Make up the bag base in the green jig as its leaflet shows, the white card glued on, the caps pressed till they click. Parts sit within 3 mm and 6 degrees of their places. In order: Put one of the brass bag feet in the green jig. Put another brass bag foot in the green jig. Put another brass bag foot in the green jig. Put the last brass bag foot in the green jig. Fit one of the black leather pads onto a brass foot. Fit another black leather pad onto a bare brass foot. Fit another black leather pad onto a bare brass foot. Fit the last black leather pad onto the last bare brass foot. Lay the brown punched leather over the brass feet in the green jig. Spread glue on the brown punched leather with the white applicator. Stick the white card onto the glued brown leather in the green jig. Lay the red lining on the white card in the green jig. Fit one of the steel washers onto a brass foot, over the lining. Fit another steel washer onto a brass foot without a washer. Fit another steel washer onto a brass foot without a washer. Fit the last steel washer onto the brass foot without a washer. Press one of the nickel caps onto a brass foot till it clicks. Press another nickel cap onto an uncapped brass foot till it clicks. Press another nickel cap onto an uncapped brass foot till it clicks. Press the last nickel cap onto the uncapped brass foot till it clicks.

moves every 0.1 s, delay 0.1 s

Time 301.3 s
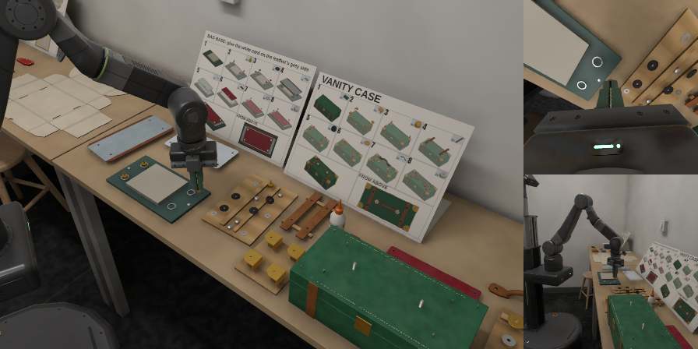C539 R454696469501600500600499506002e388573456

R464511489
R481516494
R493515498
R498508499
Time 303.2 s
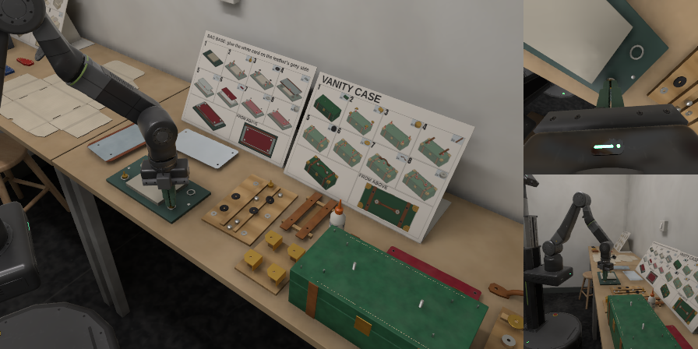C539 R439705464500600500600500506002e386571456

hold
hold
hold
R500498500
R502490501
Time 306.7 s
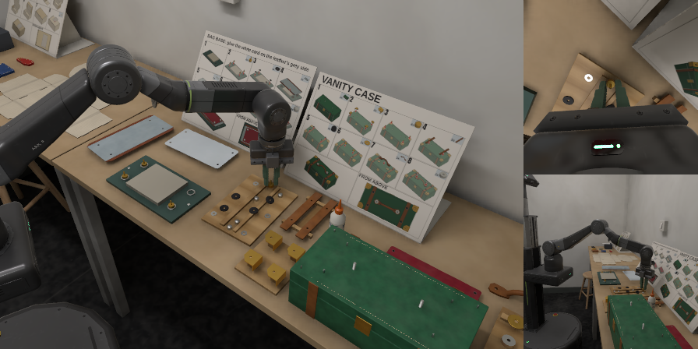C539 R505706485500600500600500506015e420614467

hold
hold
hold
hold
R499493499
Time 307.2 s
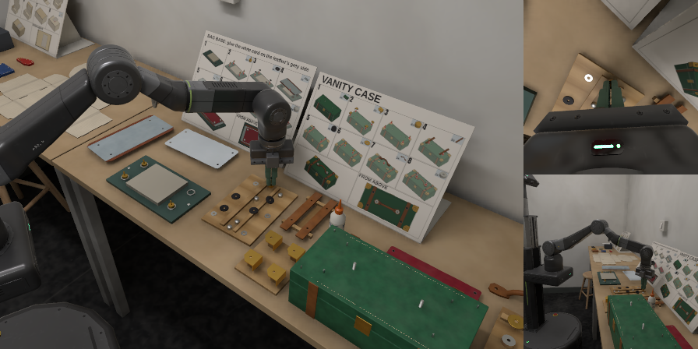C539 R505706485500600500600500506002e420614467

R498483499
R489477498
R474478497
R460483495
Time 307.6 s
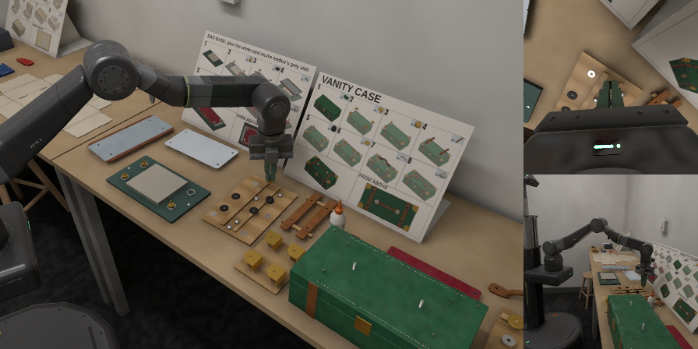C539 R503700484500600500600500506002e418610466

R451491494
R447497493
R446499493
R446499492
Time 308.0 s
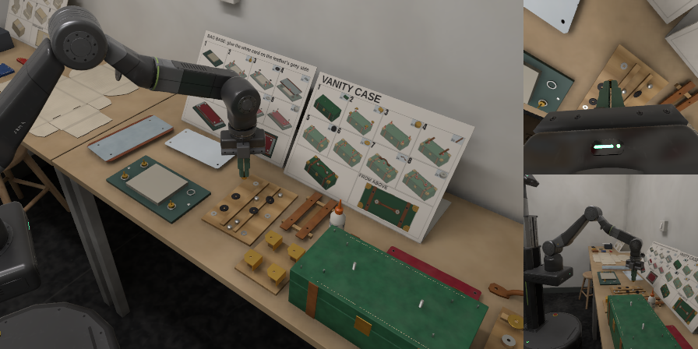C539 R484696482500600500600500506002e405591464

R446499492
R448501493
R451505493
R462511495
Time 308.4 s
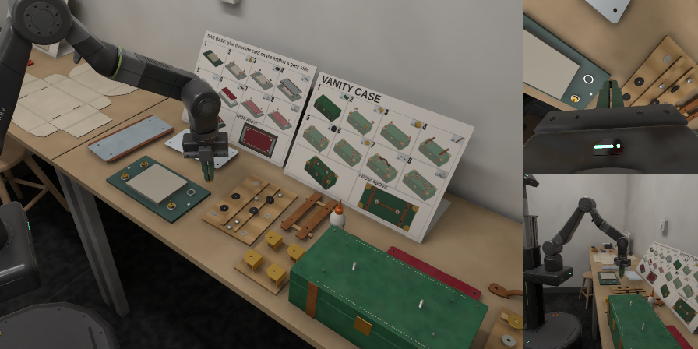C539 R461696479500600500600500506002e392578462

R479517497
R493516499
R498508500
hold
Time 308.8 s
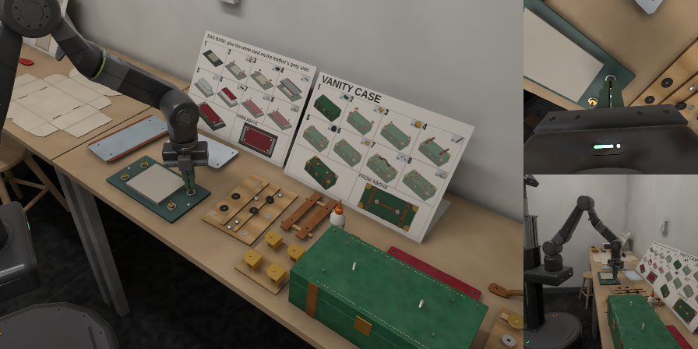C539 R451703478500600500600500506002e389576462

hold
hold
R500500499
R500501500
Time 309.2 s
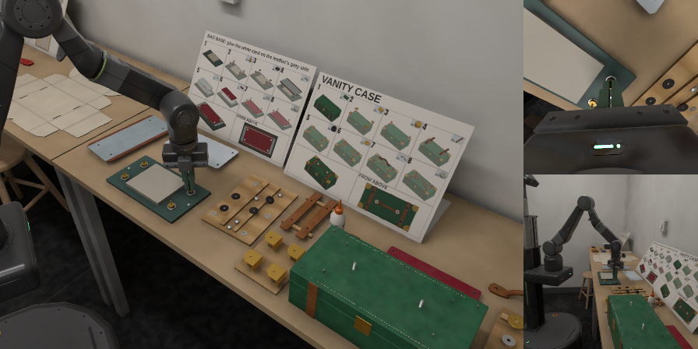C539 R450703478500600500600500506002e389576463

R500502500
R500503500
R499504500
R499504500
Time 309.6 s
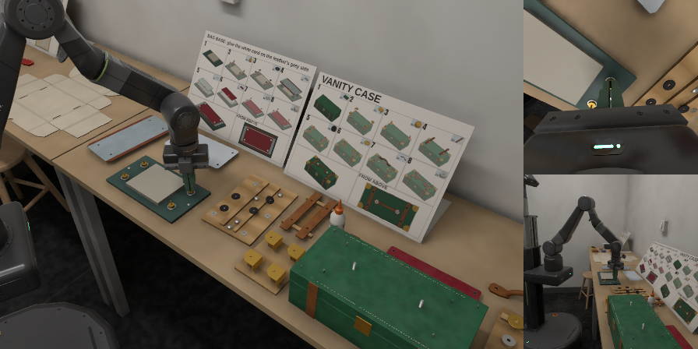C539 R451704478500600500600500506002e390577463

hold
hold
hold
R499499499500500500527
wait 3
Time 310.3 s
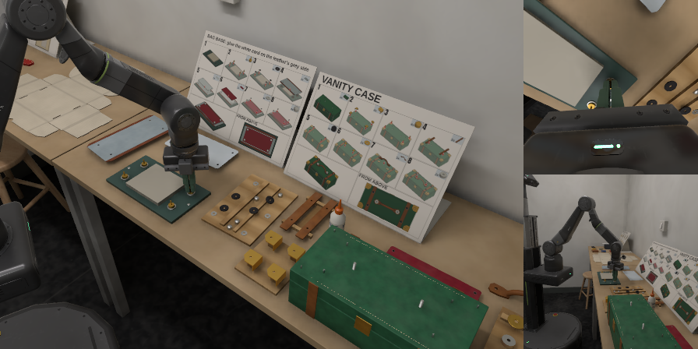C539 R451705478500600500600500506002e391577463

hold
hold
R500495500
R502487500
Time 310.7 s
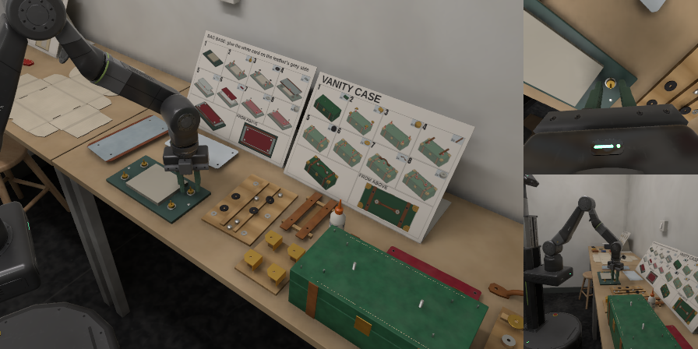C539 R451705478500600500600500506029e391577463

R511483498
R526485497
R538491496
R545496496
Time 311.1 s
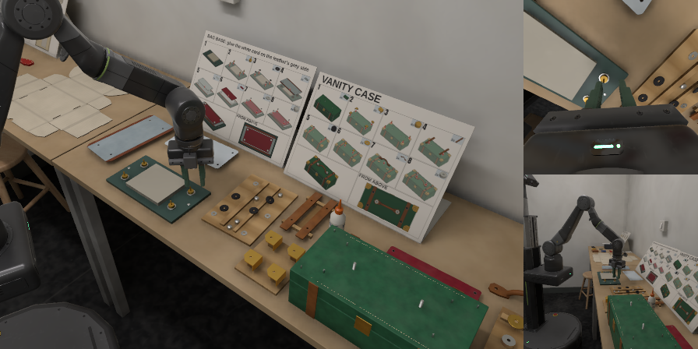C539 R456700477500600500600500506029e391577461

R545499495
R542500495
R533504496
R519511498
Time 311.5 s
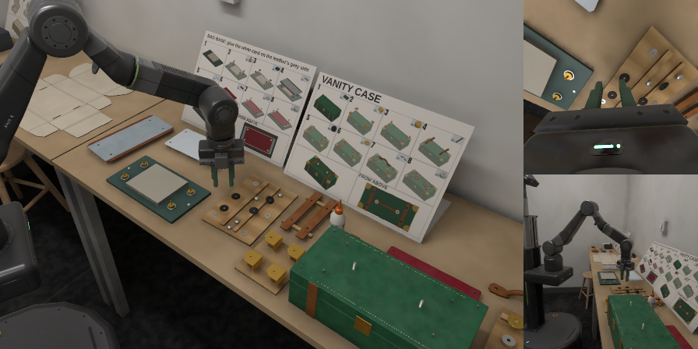C539 R475699475499600500600501506029e402586461

R507511499
R501505499
hold
R499499500
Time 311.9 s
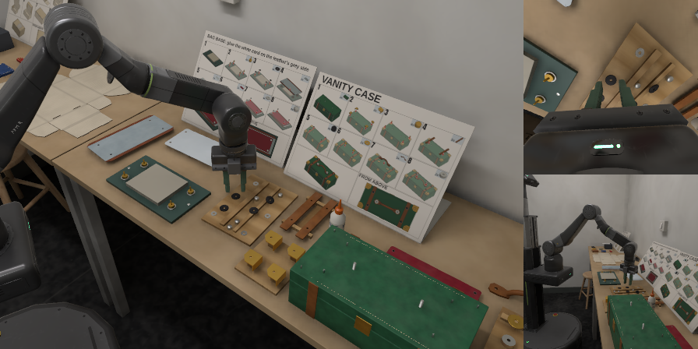C539 R481703475500600500600500506029e406591461

hold
R500502501
R500507501
R500511500
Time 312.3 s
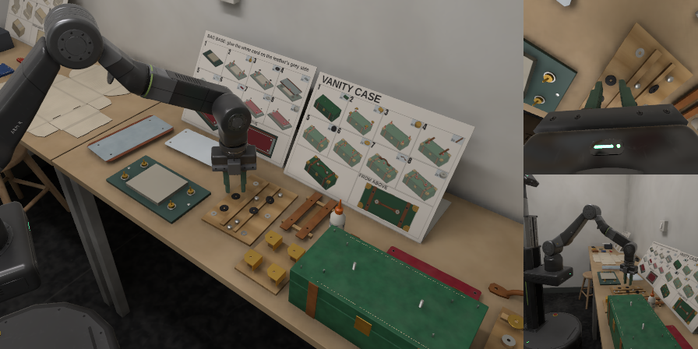C539 R481704475500600500600500506029e406591461

R499511500
R499509500
R499505500
R499502500500500499500
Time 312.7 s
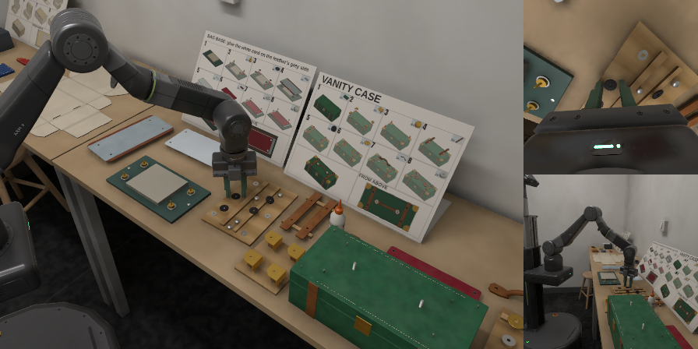C539 R481708475500600500600500506029e408593462

hold
hold
hold
hold
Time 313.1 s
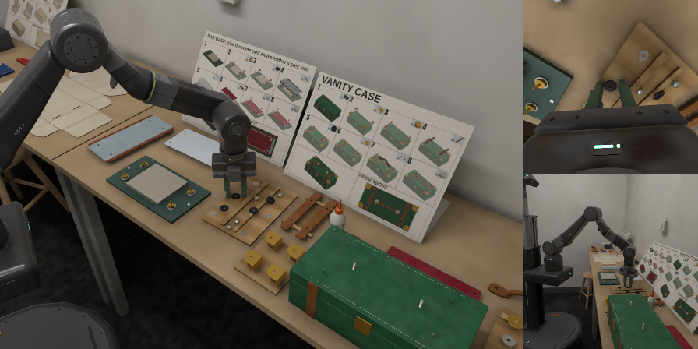C539 R481709475501600500600499506029e408593462

R499499499500500500490
hold
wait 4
R499498500500500500496
R499489500
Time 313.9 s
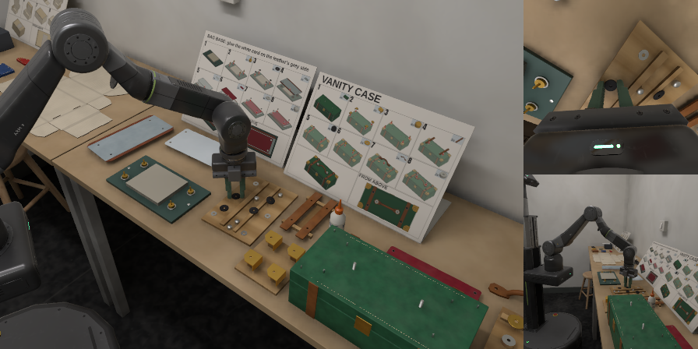C539 R481708475500600500600500506022e408593462

R496480501
R482476504
R466479508
R455486511
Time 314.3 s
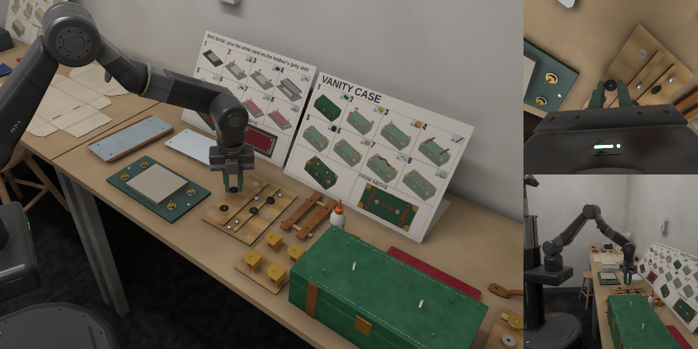C539 R478702475500600500600500506022e404588461

R449495513
R447499513
R447499512
R447499512
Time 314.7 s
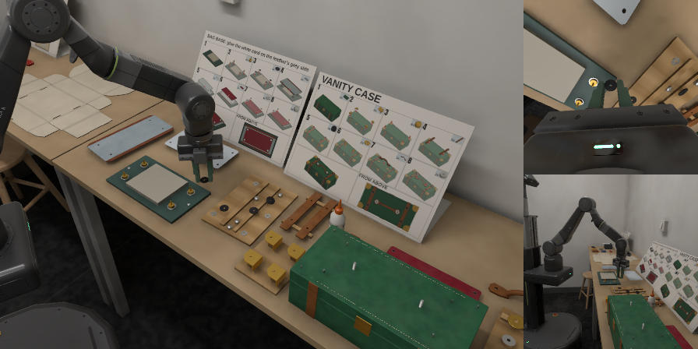C539 R457699481501600500600499506022e391577463

R447500512
R447500512
R448499512
R448499513
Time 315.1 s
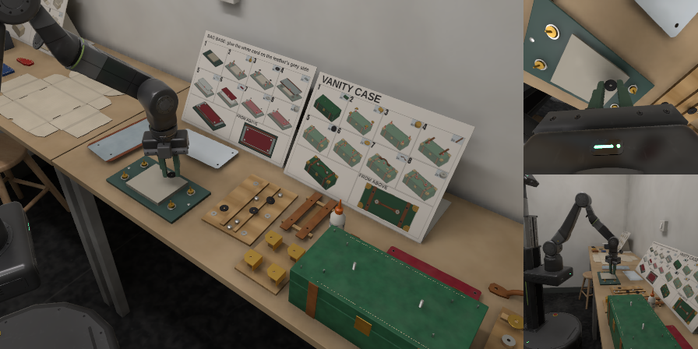C539 R435699486501600500600499506022e378570465

R448499513
R449499512
R453500510
R466504507
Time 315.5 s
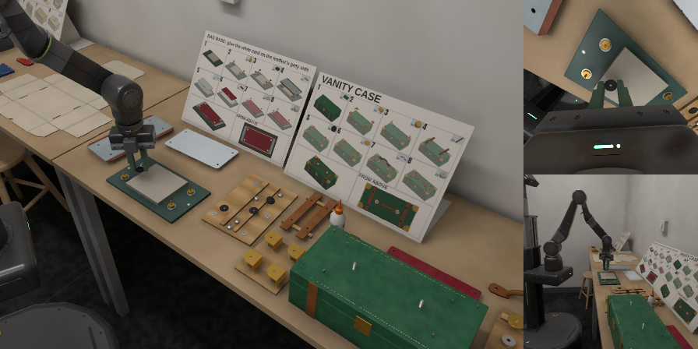C539 R412699492501600500600499506022e365564467

R479508504
R491506502
hold
hold
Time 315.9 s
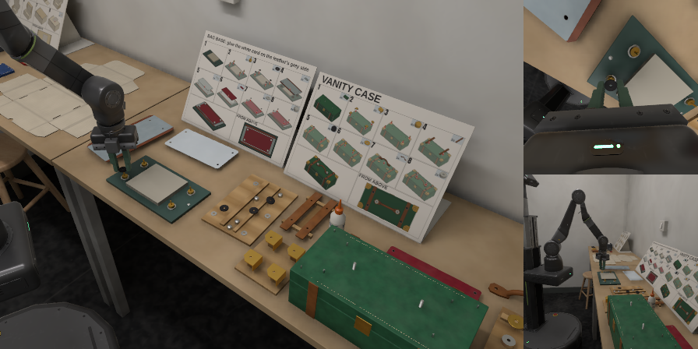C539 R402701495501600500600499506022e360564469

hold
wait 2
R500500498
hold
R500500499
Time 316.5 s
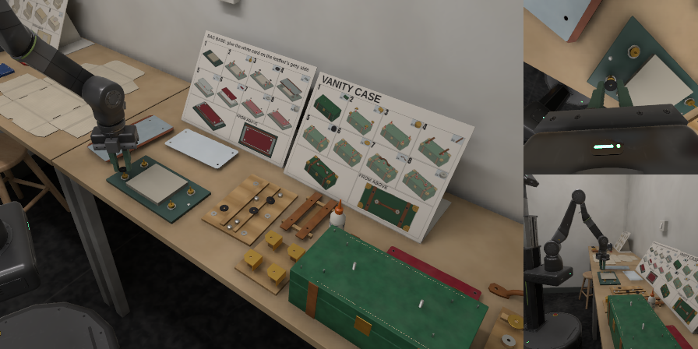C539 R402701494500600500600500506022e361564469

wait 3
R500500499
R500501499
R500503499
R499505499
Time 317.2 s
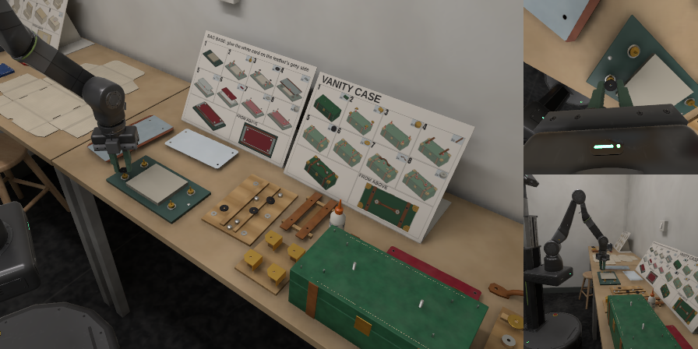C539 R402701494500600500600500506022e361564469

R499506499
R500505499
R500505500
R499505500
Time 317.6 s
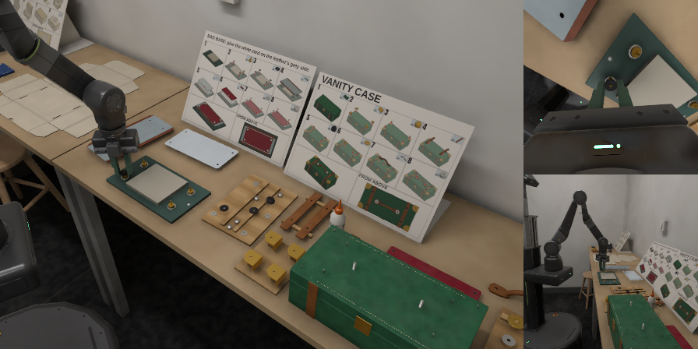C539 R402704494500600500600500506022e362565471

R499505499
hold
hold
hold
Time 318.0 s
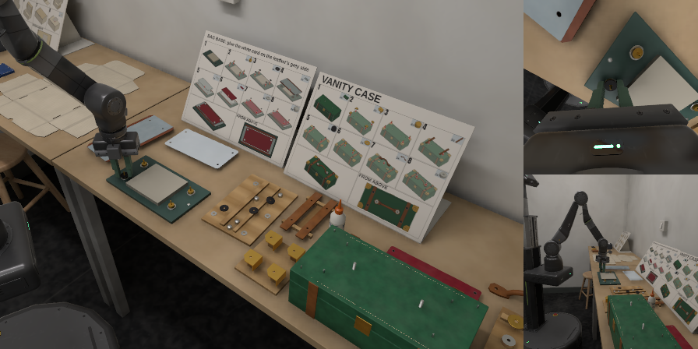C539 R402706494500600500600500506022e363566472

R500500499500500500514
R500500499500500500508
hold
hold
hold
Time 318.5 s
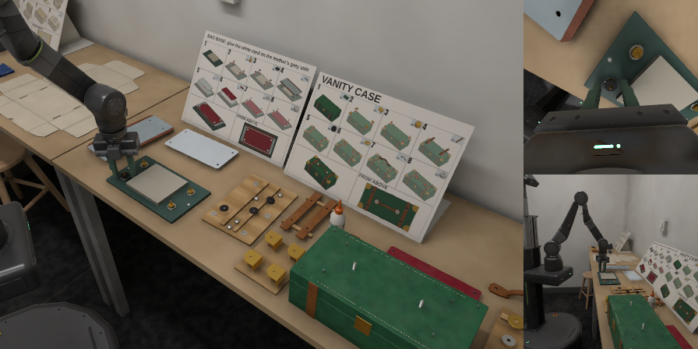C539 R402706494500600500600500506036e364566472

hold
R500494499
R502485499
R511482495
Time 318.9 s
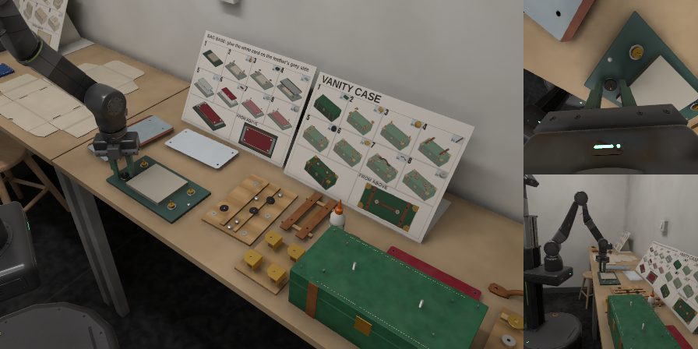C539 R403705494500600500600500506030e363566471

R526484488
R538490483
R544496480
R546499479
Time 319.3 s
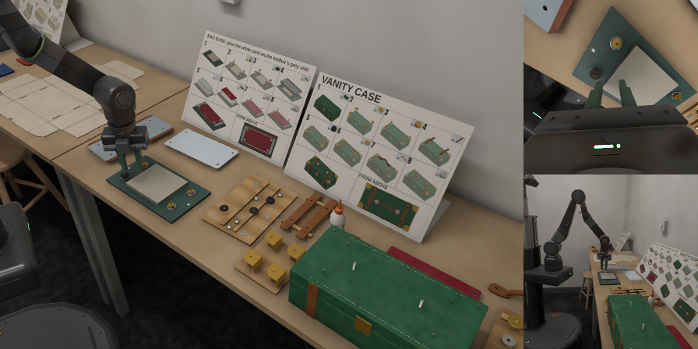C539 R413699490500600500600500506030e365564466

R547500479
R547500480
R547499480
R547499479
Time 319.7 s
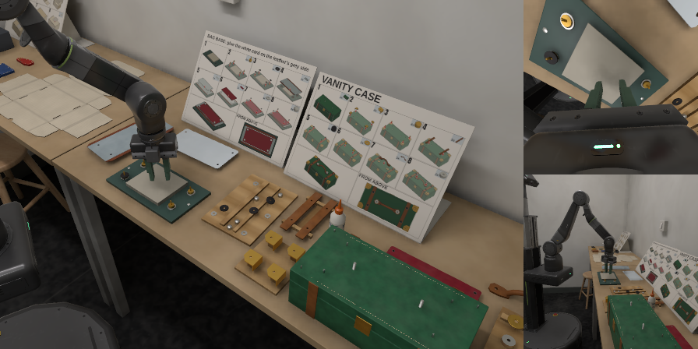C539 R433699481500600500600500506030e377568462

R546500479
R546499480
R547499480
R545500480
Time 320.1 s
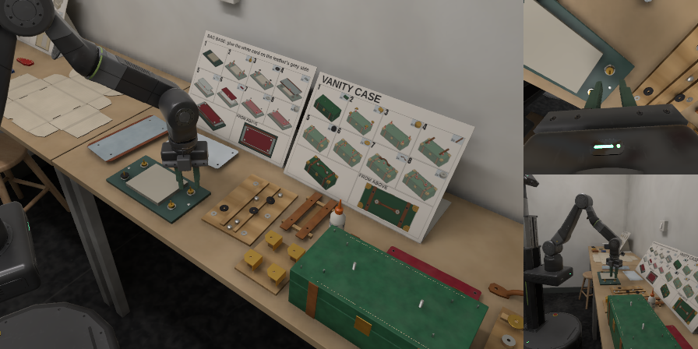C539 R454699472500600500600500506030e389575459

R543501481500501500500
R534504485
R520510491
R508511496
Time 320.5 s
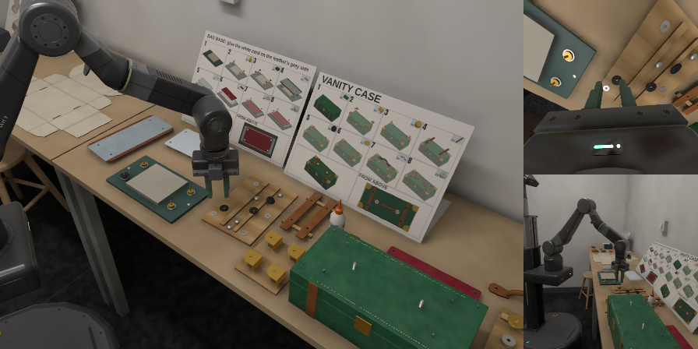C539 R472700464499600500600501505030e401582455

hold
hold
hold
hold
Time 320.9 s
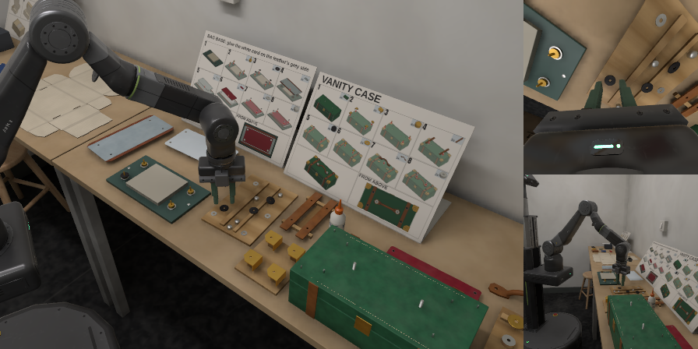C539 R474703463500600500600500505030e403585455

hold
R498499501
hold
hold
hold
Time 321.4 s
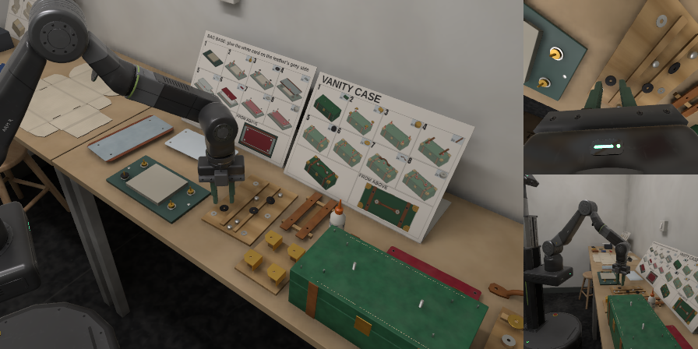C539 R474703464500600500600500505030e403585455

R499505500
R499510500
R499512500
R500510500
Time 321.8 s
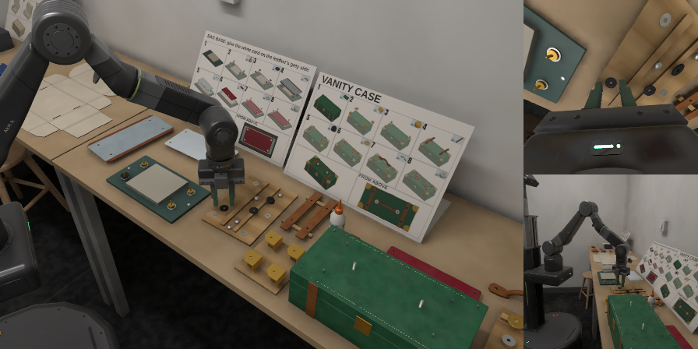C539 R474706464500600500600500505030e404586456

R499507500
R499504500
hold
hold
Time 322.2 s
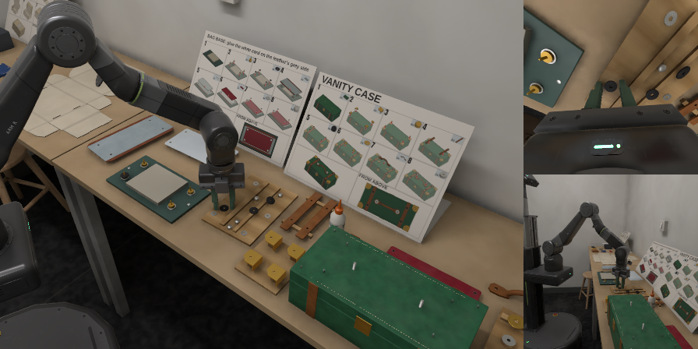C539 R474709464500600500600500505030e405588456

hold
R499500500500500499489
hold
hold
hold
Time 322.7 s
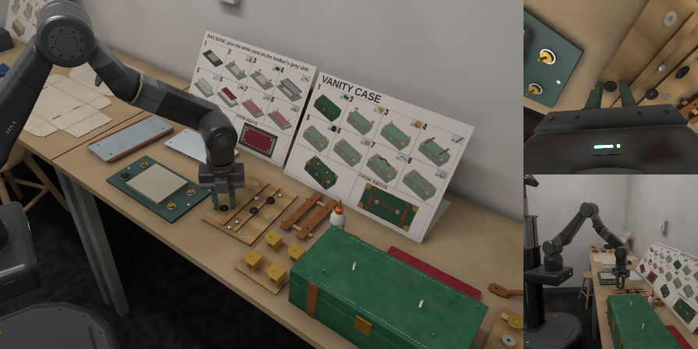C539 R474709464501600500600499505030e405587456

hold
hold
R499493500
R498483500500500500495
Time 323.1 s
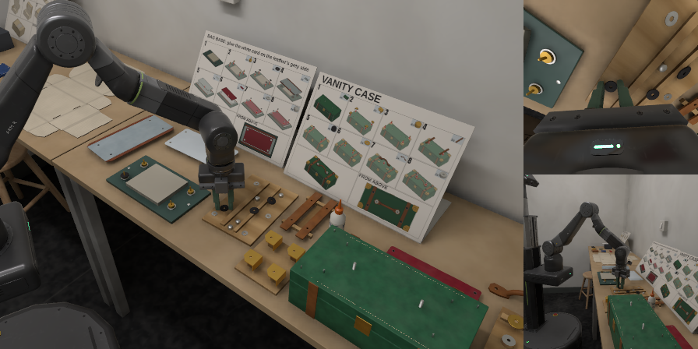C539 R474708464500600500600500505023e405587456

R489476507
R475476517
R463483527
R456492532
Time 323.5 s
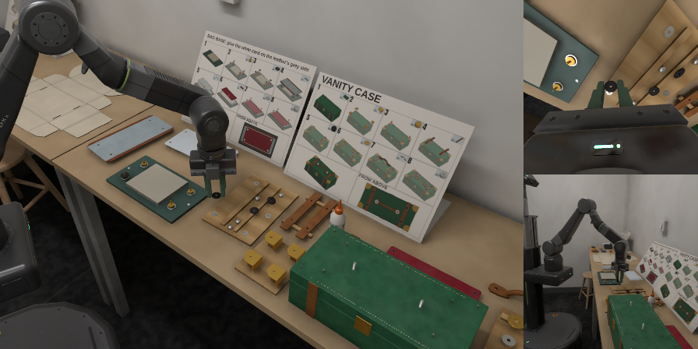C539 R467699469501600500600499505023e399581457

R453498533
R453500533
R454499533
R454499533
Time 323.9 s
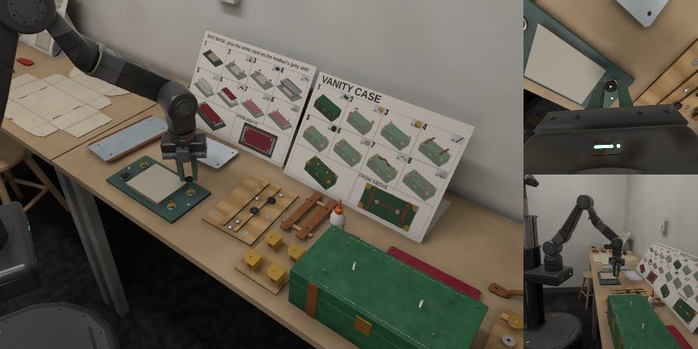C539 R447699483501600500600499505023e387574463

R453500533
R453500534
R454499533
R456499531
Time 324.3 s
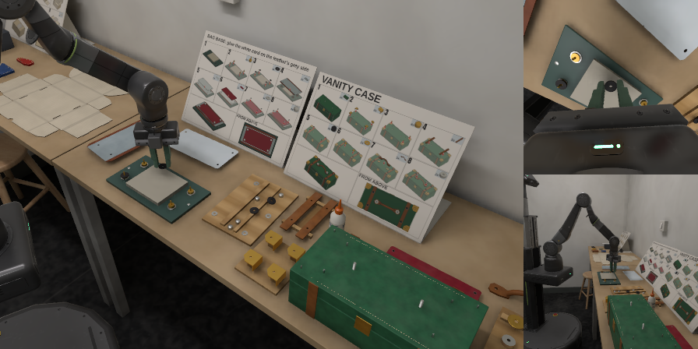C539 R427699498501600500600499505019e375570470

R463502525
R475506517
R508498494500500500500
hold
